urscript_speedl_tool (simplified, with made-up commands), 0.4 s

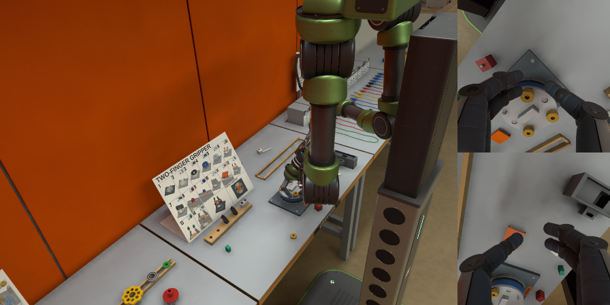R 332 961 1420, 0 100 0, 99 0 -16, 27, tips 0 -23 146, 12 21 146, -12 22 146. L 178 983 1113, 1 100 1, -100 1 -2, 28, tips 0 23 145, 12 -22 146, -12 -22 146. Base. Camera 1883, -6 56 83, 99 10 0

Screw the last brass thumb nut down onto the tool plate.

right: speedl(in_tool([0.000, 0.000, 0.000, 0.00, 0.00, 0.00]), a=5)
right: rq_move(201)
right: set_thumb([0.000, 0.000, 0.000])
right: set_index([0.000, 0.000, 0.000])
right: set_middle([0.000, 0.000, 0.000])
left: speedl(in_tool([0.052, 0.030, 0.026, 0.10, -0.12, -1.85]), a=5)
left: rq_move(199)
left: set_thumb([0.000, 0.000, 0.000])
left: set_index([0.000, 0.000, 0.000])
left: set_middle([0.000, 0.000, 0.000])
set_base([0.000, 0.000, 0.000])
